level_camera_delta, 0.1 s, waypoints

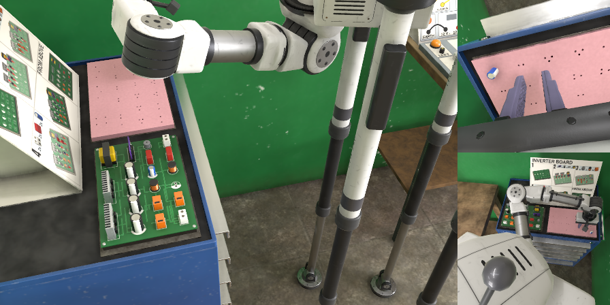R -223 698 1070, 1 100 0, 23 -1 -97, 24. Base. Camera 1732, -1 70 72, 100 2 0

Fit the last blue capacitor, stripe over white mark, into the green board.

R498501516500500501500 B500500500
